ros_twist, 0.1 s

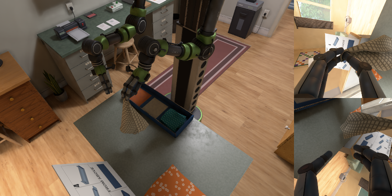R 602 30 262, 22 71 -67, 19 64 74, 52, tips 0 -36 146, 12 34 147, -12 34 147. L 595 216 367, 90 18 -40, -39 -8 -92, 0, tips 0 5 147, 12 -6 148, -12 -5 148. Base. Camera 828 678 950, -38 -52 -77, -75 65 -7

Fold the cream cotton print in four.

right_twist: {linear: {x: 0.003, y: -0.014, z: 0.016}, angular: {x: 0.00, y: 0.00, z: 0.00}}
right_gripper: {position: 0.053}
right_thumb: {thumb_x: 0.000, thumb_y: 0.000, thumb_z: 0.000}
right_index: {index_x: 0.000, index_y: 0.000, index_z: 0.000}
right_middle: {middle_x: 0.000, middle_y: 0.000, middle_z: 0.000}
left_twist: {linear: {x: 0.000, y: 0.000, z: 0.000}, angular: {x: 0.00, y: 0.00, z: 0.00}}
left_gripper: {position: 0.000}
left_thumb: {thumb_x: 0.000, thumb_y: 0.000, thumb_z: 0.000}
left_index: {index_x: 0.000, index_y: 0.000, index_z: 0.000}
left_middle: {middle_x: 0.000, middle_y: 0.000, middle_z: 0.000}
cmd_vel: {linear: {x: 0.000, y: 0.000}, angular: {z: 0.00}}
